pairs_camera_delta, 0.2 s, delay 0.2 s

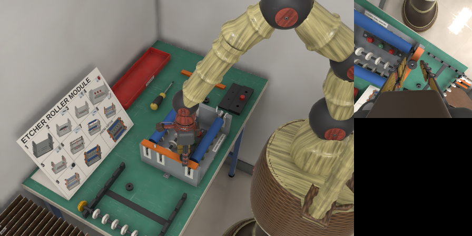R 26 133 1320, 0 65 76, 8 76 -64, 42. Base. Camera 1232, 0 -65 -76

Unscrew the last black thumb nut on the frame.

position x=+0 y=-1 z=+0 rotation rx=+0.0 ry=-0.1 rz=-0.1 grip=-24 | base forward=+0 left=+0 turn_left=+0.0
